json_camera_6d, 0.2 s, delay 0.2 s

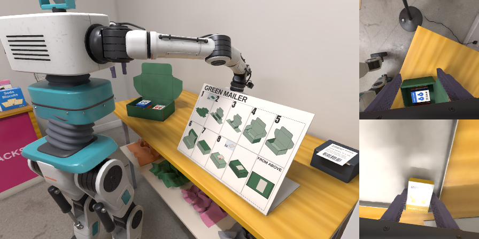R 241 15 1016, -16 92 35, 35 38 -86, 56. L -366 -277 1237, 3 91 42, 39 -39 83, 90. Base. Camera 1264, -3 -91 -42
{"right": {"position": [0.241, 0.015, 1.016], "rotation": [0.923, 0.018, 0.384, 0.348, 0.384, -0.855], "gripper": 0.056}, "left": {"position": [-0.366, -0.277, 1.237], "rotation": [-0.919, -0.142, 0.367, 0.392, -0.395, 0.831], "gripper": 0.090}, "base": [0.000, 0.000, 0.000]}

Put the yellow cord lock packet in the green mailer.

{"right": {"position": [0.181, -0.037, 1.028], "rotation": [0.947, 0.043, 0.318, 0.276, 0.397, -0.875], "gripper": 0.045}, "left": {"position": [-0.366, -0.277, 1.237], "rotation": [-0.919, -0.142, 0.367, 0.392, -0.395, 0.831], "gripper": 0.090}, "base": [0.000, 0.000, 0.000]}
